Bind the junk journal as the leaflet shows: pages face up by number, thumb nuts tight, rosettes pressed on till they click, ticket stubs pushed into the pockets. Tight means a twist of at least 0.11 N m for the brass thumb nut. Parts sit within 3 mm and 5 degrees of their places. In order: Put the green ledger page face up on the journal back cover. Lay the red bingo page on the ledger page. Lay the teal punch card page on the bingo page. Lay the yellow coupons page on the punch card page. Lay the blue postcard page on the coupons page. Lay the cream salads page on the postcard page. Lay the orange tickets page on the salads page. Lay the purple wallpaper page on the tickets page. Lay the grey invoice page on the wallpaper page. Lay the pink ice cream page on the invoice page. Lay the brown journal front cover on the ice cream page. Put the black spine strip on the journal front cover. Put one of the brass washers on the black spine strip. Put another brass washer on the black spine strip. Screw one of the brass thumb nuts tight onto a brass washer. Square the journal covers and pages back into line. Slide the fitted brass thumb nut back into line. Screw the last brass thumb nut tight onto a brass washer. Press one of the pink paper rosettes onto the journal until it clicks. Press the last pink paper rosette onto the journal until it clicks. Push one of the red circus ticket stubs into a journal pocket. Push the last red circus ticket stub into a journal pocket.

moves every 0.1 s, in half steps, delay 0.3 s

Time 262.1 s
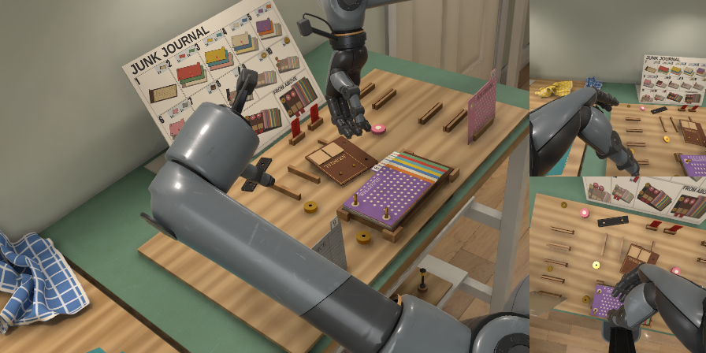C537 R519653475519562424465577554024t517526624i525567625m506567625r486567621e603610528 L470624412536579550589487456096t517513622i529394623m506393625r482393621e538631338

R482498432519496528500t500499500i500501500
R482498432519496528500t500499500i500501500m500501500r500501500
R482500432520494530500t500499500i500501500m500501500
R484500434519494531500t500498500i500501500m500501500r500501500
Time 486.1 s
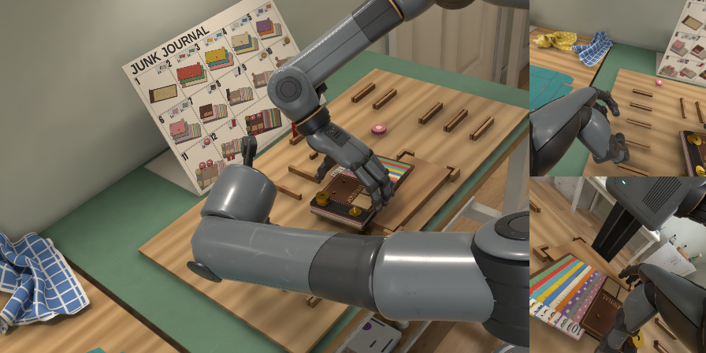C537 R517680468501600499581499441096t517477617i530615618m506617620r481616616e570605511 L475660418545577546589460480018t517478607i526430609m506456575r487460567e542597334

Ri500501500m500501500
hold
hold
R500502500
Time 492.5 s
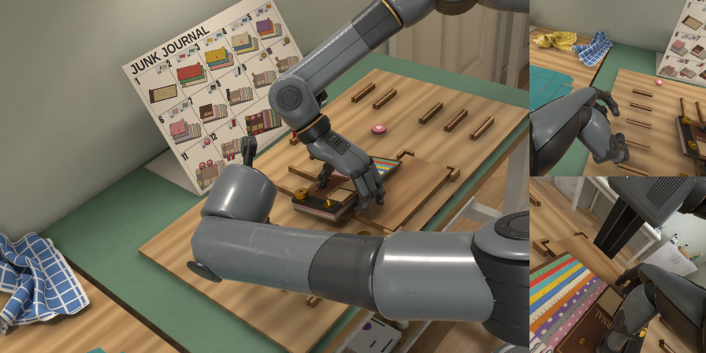C537 R517684468500600499581499441083t517481619i528594625m506566625r485573621e570607511 L475660418545577546589460480018t517478607i526430609m506456575r487460567e542597334

Ri499494500m500495500r500495500
Ri499494500m500495500r500495500
Rt500503501m500499500r500495500
Rt500504501i499495500m500500499r500495500
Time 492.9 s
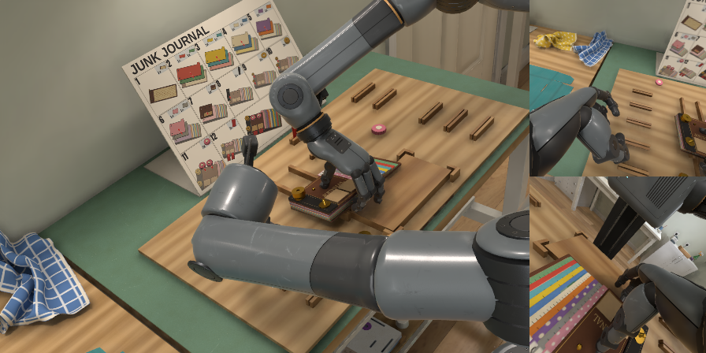C537 R517683468500600500581500441071t517488622i528591625m506560625r486568621e570606511 L475660418545577546589460480018t517478607i526430609m506456575r487460567e542597334

Rt500507501i499494500m500500499r500495500
Rr500495500
Rt500506500i500495500r500494500
R501510502t500506500i500495500r500494500
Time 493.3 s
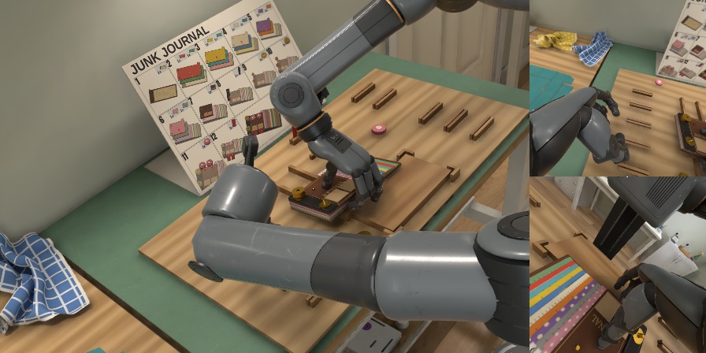C537 R517683468499600500581501441064t517491623i527584625m506559625r486562621e570606511 L475660418545577546589460480018t517478607i526430609m506456575r487460567e542597334

R500508500t500507500i500495500r501494500
R500506500t500508501i500495500
R502506499t500508501i500495500
R503504498t500508500i500495500
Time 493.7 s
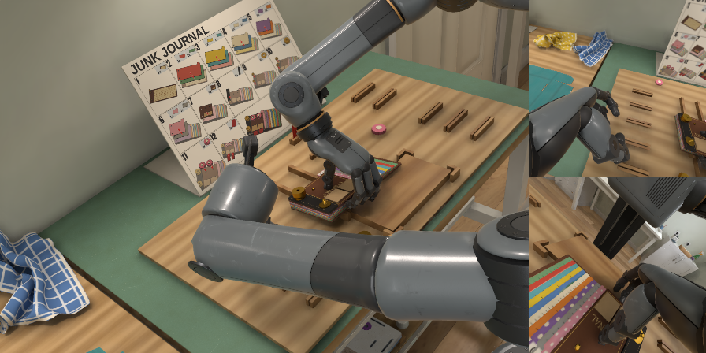C537 R517683468499600500581501441055t517496623i526577625m506559625r487556622e570605511 L475660418545577546589460480018t517478607i526430609m506456575r487460567e542597334

R504504499t500507500i500495500
R504504499t500508500i500495500r500498499
R505506497t500509500i500495500
R507506493t500511500i500495500
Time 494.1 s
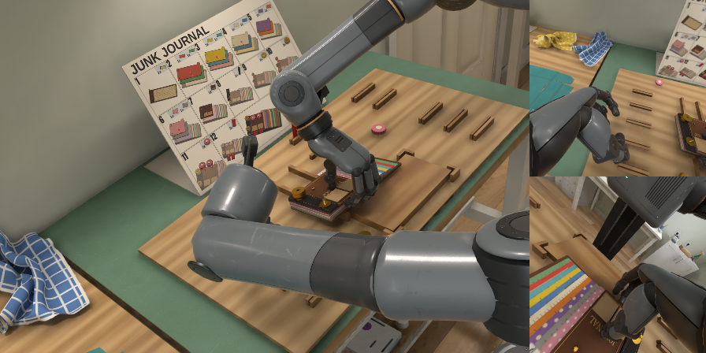C537 R518682468499600500581501441044t517504623i526571625m506558625r487553622e570605511 L475660418545577546589460480018t517478607i526430609m506456575r487460567e542597334

R509506492i500495500
R510506490t500506500i500495500
R510506490498498497500i500495500
R512508492i500495500
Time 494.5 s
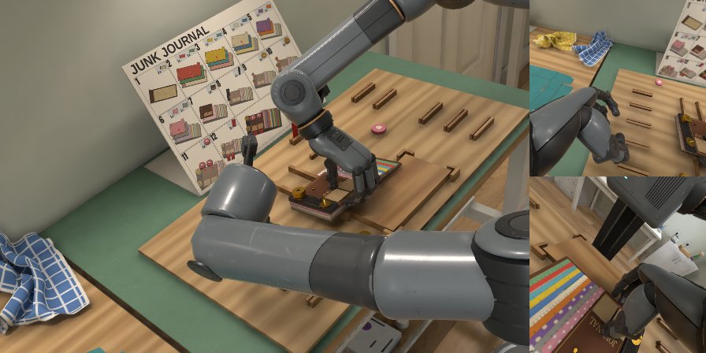C537 R518681468499600500581501441041t517505623i525565625m506558625r487552621e571604512 L475660418545577546589460480018t517478607i526430609m506456575r487460567e541597334

R510508493i500495500
R507508493i500495500
Ri500495500
Ri499495500
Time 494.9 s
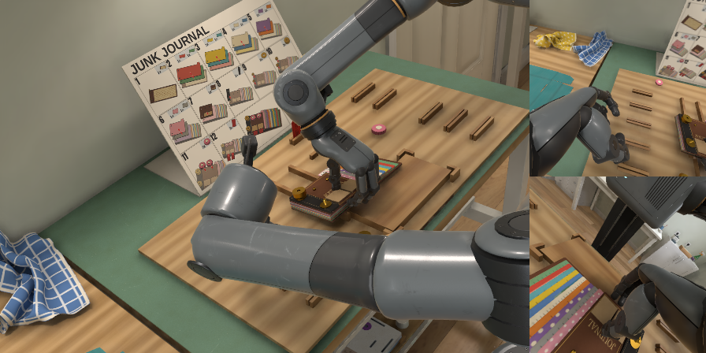C537 R519681467499600500581501441039t517504623i525559625m506558625r487552621e571603512 L475660418545577546589460480018t517478607i526430609m506456575r487460567e541597334

Rt500512500i500497499m500498499r500499500
Rt501522499i499493497m500495499r500498499
R504512499t502531496i499489495m500493498r500497499
Rt502531495i499489495m500495498r500498499
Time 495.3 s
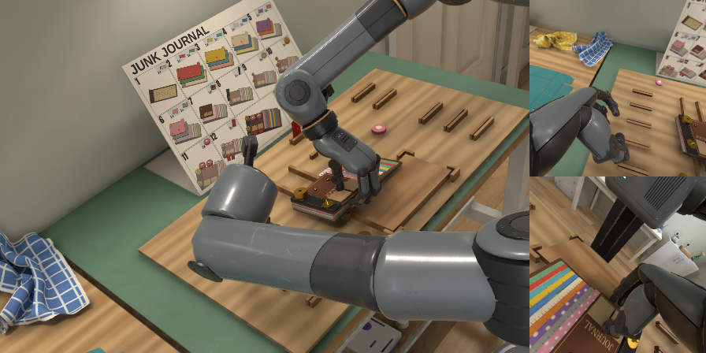C537 R520681466499600501581501441031t517508623i524554625m506558624r487552621e571603512 L475660418545577546589460480018t517478607i526430609m506456575r487460567e542597334

R504512499t501514498i500501499m500506500r499509501
R504512499t500492502i502525503m500517501r498524503
R499506503t501476504i504540505m500532503r497534501
R499502503t500474503i503534502r498525500
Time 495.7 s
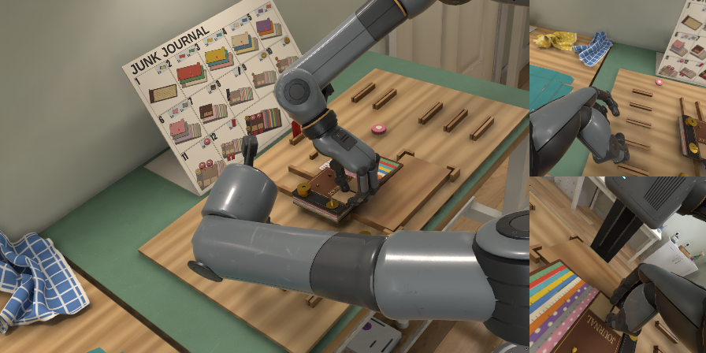C537 R520680466500600500581500441004t516529621i523546621m506553622r487549620e571603512 L475660418545577546589460480018t517478607i526430609m506456575r487460567e542597334

R499496503t499474503m500517500
R499492503t499480501r499507499
R498486501t499490500i500502500
R498480501
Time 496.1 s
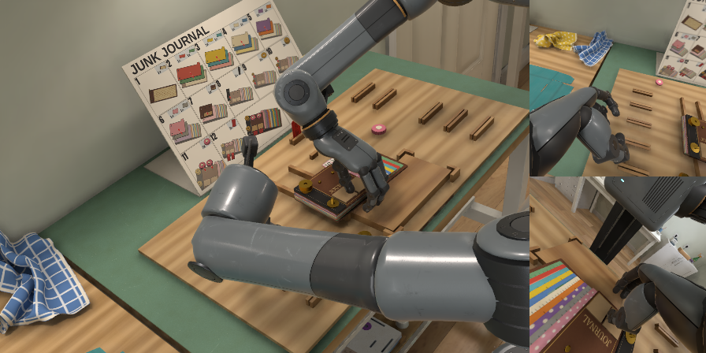C537 R520680466501600500581499442048t518518623i527583625m506583625r484582622e571603512 L475660418545577546589460480018t517478607i526430609m506456575r487460567e542597334

R500474500t499500500
R500466500t500502500
R500464500
R502466499
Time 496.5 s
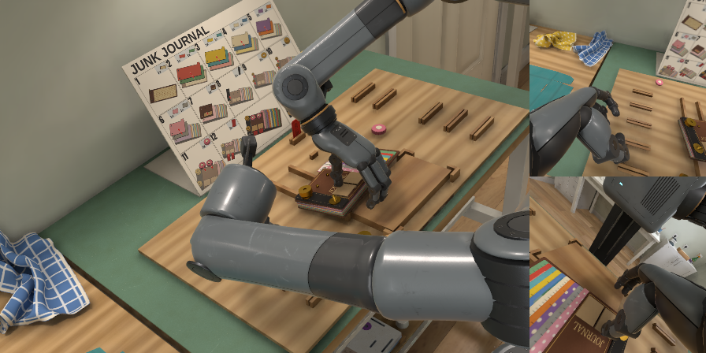C537 R520677466501600499581499442066t517504624i527587624m506587625r484587621e572601512 L475660418545577546589460480018t517478607i526430609m506456575r487460567e542597334

R502474499
R501482502
R501492502
hold
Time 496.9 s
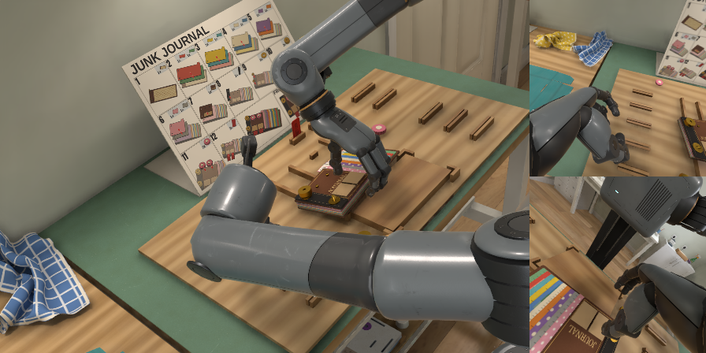C537 R520669466500600499581499442064t517506624i527587624m506587625r484587621e573597513 L475660418545577546589460480018t517478607i526430609m506456575r487460567e542597334

R500500500
hold
Rt501501500i500501500
Rt518510501i501511499m500505501r500501500
Rt546534493i502523495m500520500r499511499
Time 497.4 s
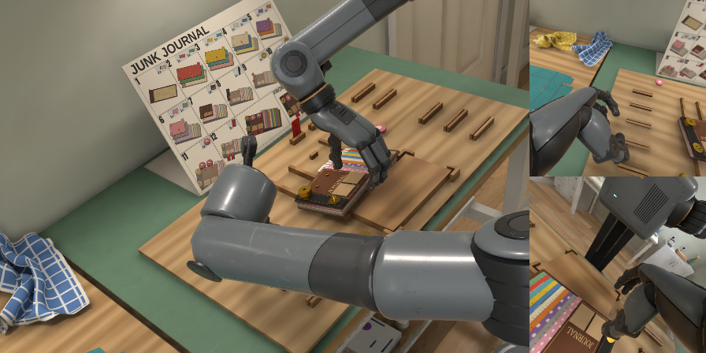C537 R520667466500600499581499442064t517506624i527587624m506587625r484587621e573597513 L475660418545577546589460480018t517478607i526430609m506456575r487460567e542597334

Rt554558476i504541484m500543493r497532494
Rt535573459i504540479m500551484r496541487
Rt499566457i504531478m500539481r496537483
Rt485541472r497526482
Rt487517489i501505495m500506495r499514489
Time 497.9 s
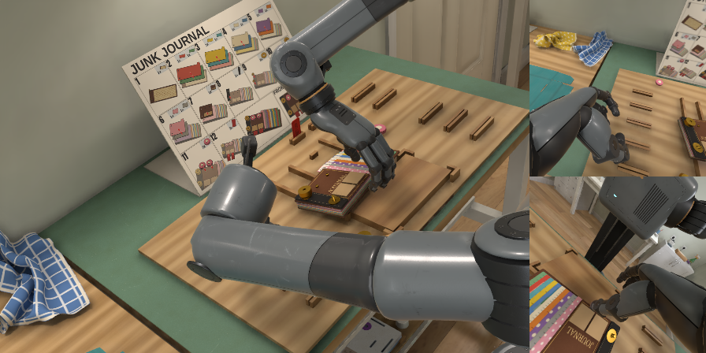C537 R520667466500600499581499442056t571547611i531620616m506619623r482609619e573597513 L475660418545577546589460480018t517478607i526430609m506456575r487460567e542597334

Rt495500502i499489511m500491507r500504497
Rt495485511i495458527m500450519r502478514
Rt485471513i492427527m500409498r507426515
Rt473460507i492421512m500413464r508404479
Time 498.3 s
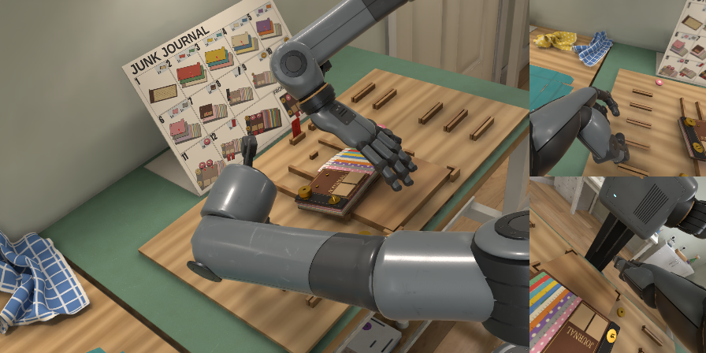C537 R520667466500600499581499442027t563599577i533639601m506646609r478642599e573597513 L475660418545577546589460480018t517478607i526430609m506456575r487460567e542597334

Rt468460497i495444499m500448450r506427452
Rt476471492i498474496r502470453
Rt487487494
Rt490497493i500502501
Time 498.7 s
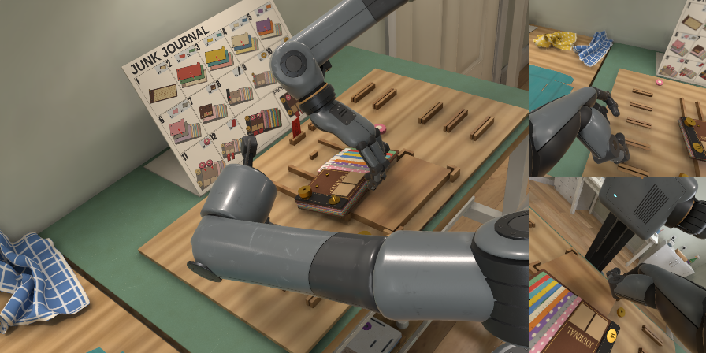C537 R520667466500600499581499442000t543567588i525563627m506550596r486553602e573597513 L475660418545577546589460480018t517478607i526430609m506456575r487460567e542597334

Rt489498496i500503501
R501500502500498500500t490498496
R501500504500494500500t490498495
R498500508500486500500t490498496i500505503
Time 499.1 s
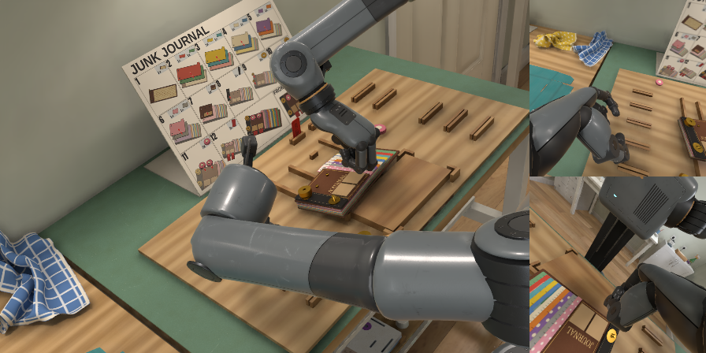C537 R520667466500600499581499442000t535547586i523540621m506544575r487540567e573597513 L475660418545577546589460480018t517478607i526430609m506456575r487460567e542597334

R496502512500480500500t490498495i501507503
R497500514500472500500t490498496i500506503
R497500517503468501500t490498495
R496500519503464501500t490498496i501508504
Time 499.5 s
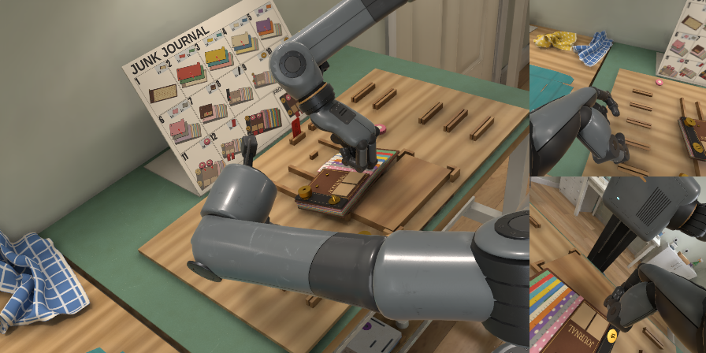C537 R520668467501600499585499448000t535546586i523536619m506543575r487540567e572597511 L475660418545577546589460480018t517478607i526430609m506456575r487460567e542597334

R497500521502464499500t490498495
R497500521500464500500t490498497i501508504e495494479
R497502521501462502500t490498495i501509505
R497500521503462501500t490498496i501508505
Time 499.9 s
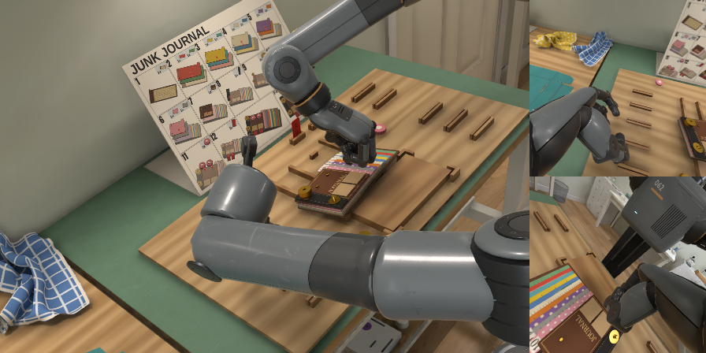C537 R519668471500600500596500470000t535546586i522534617m506543575r487540567e570598507 L475660418545577546589460480018t517478607i526430609m506456575r487460567e542597334

R497500521503464501500i501508504
R496502519502464499500i501508504
R496502519500464500500t490499496
R497500521501464502500
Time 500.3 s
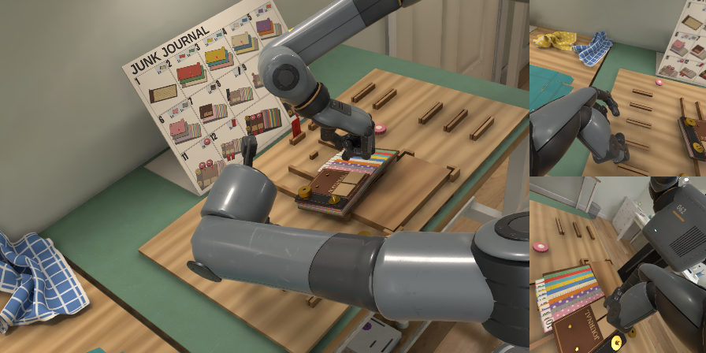C537 R519668476500600501600500498000t535545586i522535618m506543575r487540567e569597504 L475660418545577546589460480018t517478607i526430609m506456575r487460567e542597334

R497500521503462501500i501508504
R499500520502462499500t490499497
R499500520500464500500t490499496
R497500521501464502500t490499497
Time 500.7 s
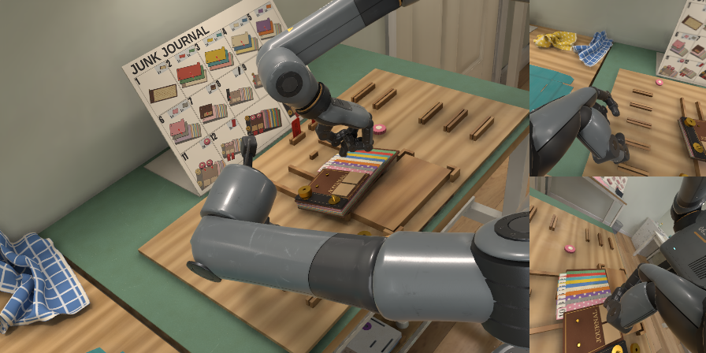C537 R518668481499600501597500525000t535545586i523536619m506543575r487540567e570595502 L475660418545577546589460480018t517478607i526430609m506456575r487460567e542597334

R497500521501464502500t490499496
R496500519500464500500t490499497
R496502519502464499500t490499496
R497502521500464500500t490499497
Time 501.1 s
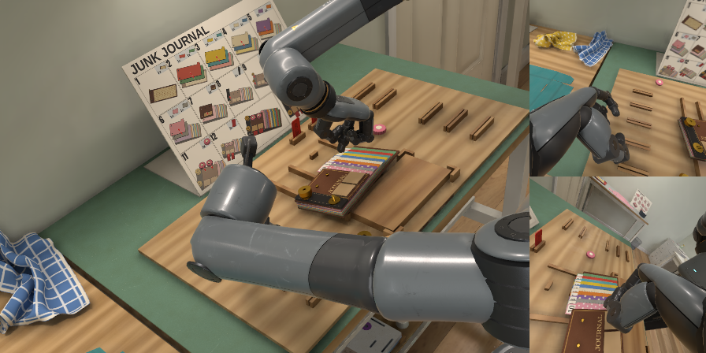C537 R517668486499600501584500554000t535545586i523536619m506543575r487540567e571591502 L475660418545577546589460480018t517478607i526430609m506456575r487460567e542597334

R497500521500464500500t490499496
R497500521500462500500t490499497e512474504
R498500518501462502500t490499496
R496500519501464502500t490499497
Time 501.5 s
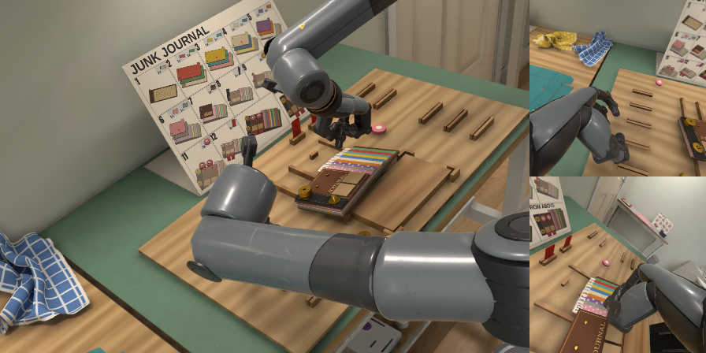C537 R517669490499600501569500573000t535545586i523536619m506543575r487540567e573588504 L475660418545576546589460480018t517478607i526430609m506456575r487460567e542597334

R496500519500464500500t490499496
R497500521500464500500t490499497
R497500521500464500500t490499496
R499502520502464499500t490499497
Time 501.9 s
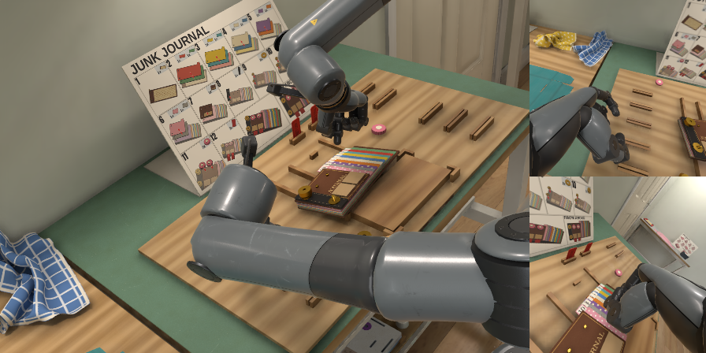C537 R516669495498600501545500589000t535545586i523536619m506543575r487540567e576583506 L475660418545576546589460480018t517478607i526430609m506456575r487460567e542597334

R499502520503464501500t490499496
R497500521501464502500t490499497
R497502521501464502500t490499496
R497502521503464501500t490499497
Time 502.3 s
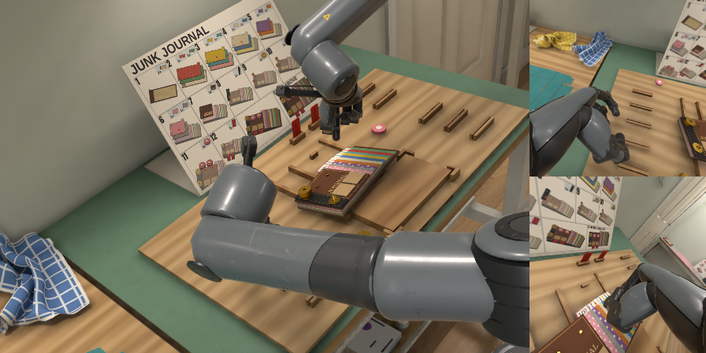C537 R515669499499600501519499598000t535545586i523536619m506543575r487540567e579579510 L475660418545576546589460480018t517478607i526430609m506456575r487460567e542597334

R497502521503464501500t490499496
R496502519503462501500t490499497
R496502519503462501500t490499496
R499502520503464501500t490499497e522484519
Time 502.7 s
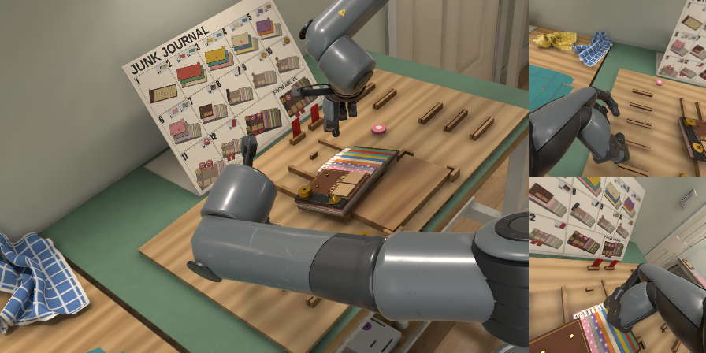C537 R514670504498600502488498599000t535545586i523536619m506543575r487540567e584576514 L475660418545576546589460480018t517478607i526430609m506456575r487460567e542597334

R500502522501464502500t490499496
R497502521501464502500t490499497
R497502521503464501500t490499496
R497502521503464501500t490499497
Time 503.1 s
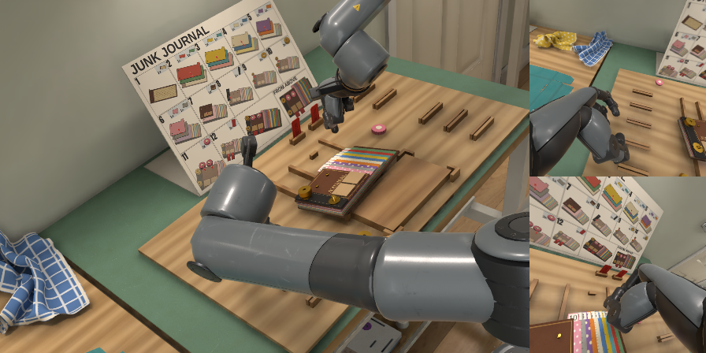C537 R513670508497600503464496593000t535545586i523536619m506543575r487540567e589573519 L475660418545576546589460480018t517478607i526430609m506456575r487460567e542597334

R497504521501464502500t490499496
R498506518501466502500t490499497
R499508516503472501500t490499496
R499512513501478502500t490499497
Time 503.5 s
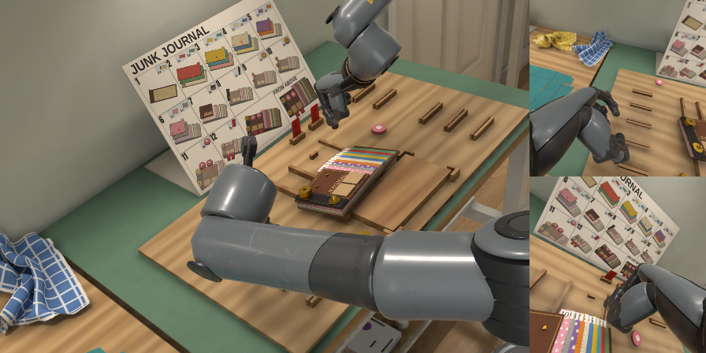C537 R512671513495600504440494580000t535545586i523536619m506543575r487540567e594572525 L475660418545576546589460480018t517478607i526430609m506456575r487460567e542597334

R498516508501484502500t490499496
R499520506t490499497
R501522502500496500500t490499496
R500524500t490499497e489506495
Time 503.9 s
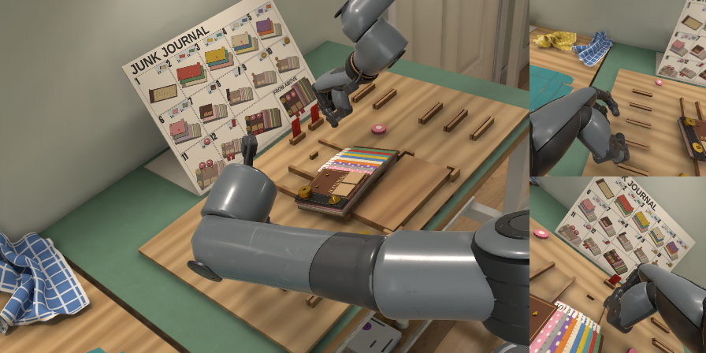C537 R512673516494600504425493566000t535545586i523536619m506543575r487540567e597573529 L475660418545577546589460480018t517478607i526430609m506456575r487460567e542597334

R500524500t490499496
R500518500t490499497
R500516500t490499496
R500510500t490499497
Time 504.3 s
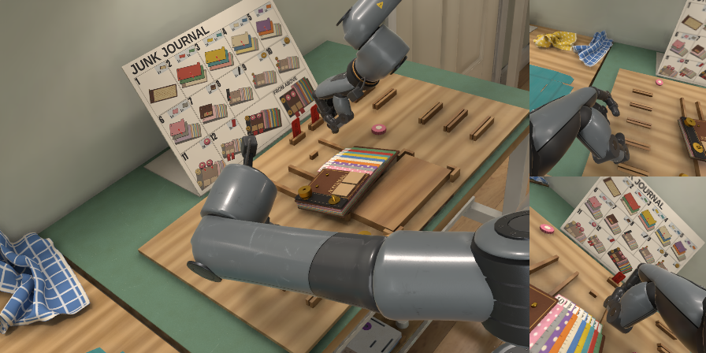C537 R512678516494600504423493564000t535545586i523536619m506543575r487540567e595575528 L475660418545577546589460480018t517478607i526430609m506456575r487460567e542597334

R501506502t490499496
Rt490499497
Rt490499496
Rt490499497
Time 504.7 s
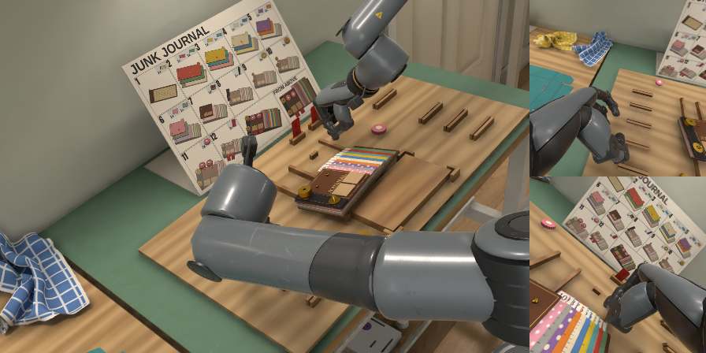C537 R512681516494600504423493564000t535545586i523536619m506543575r487540567e594576528 L475660418545577546589460480018t517478607i526430609m506456575r487460567e542597334

Rt490499496
Rt490499497
Rt490499496 Lt500503504i500496506m500500505
Rt490499497 Lt499512513i501484514m500497523
Rt490499496 Lt499526515i502472514m500474543
Rt490499497 Lt500531510i502473508m500442543
Rt490499496 Lm500441525
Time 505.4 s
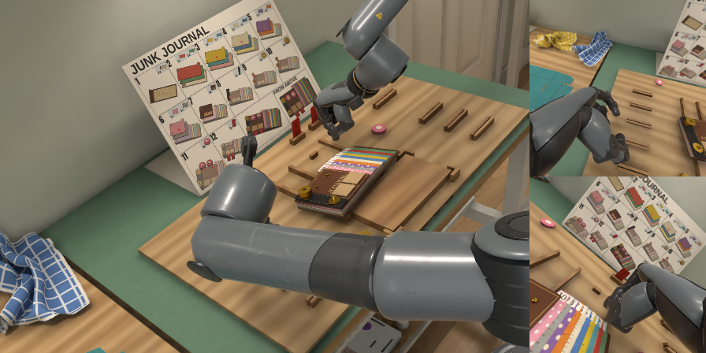C537 R512681516494600504423493564000t535545586i523536619m506543575r487540567e594577528 L475660418545577546589460480025t517481613i526424617m506457582r487460567e542597334

Rt490499497 Li501493499m500465506
Rt490499496 Lt500504499i500497499m500485499
Rt490499497
Rt490499496 Lt500499501i500501500m500499500
